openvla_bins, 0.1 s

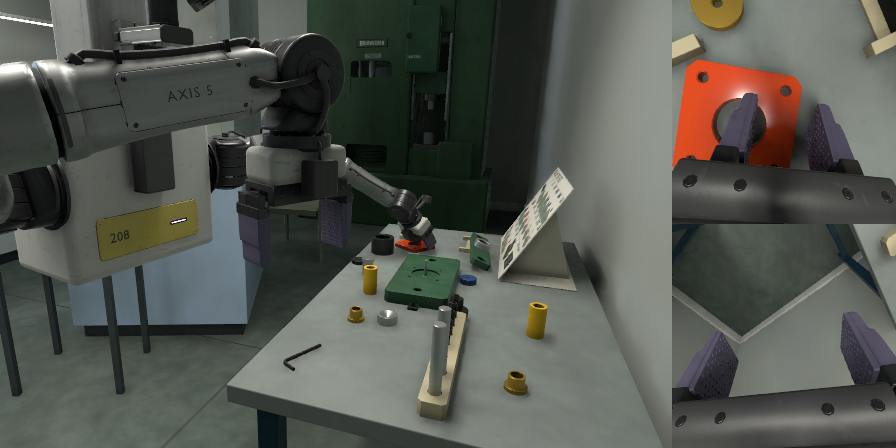R -41 20 506, -1 97 26, 75 -16 64, 94. L 288 56 1512, 50 66 56, 58 22 -78, 47. Base. Camera 1288, 1 -97 -26

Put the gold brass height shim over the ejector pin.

128 128 128 128 128 128 255 128 125 127 127 127 128 128 128 128 128
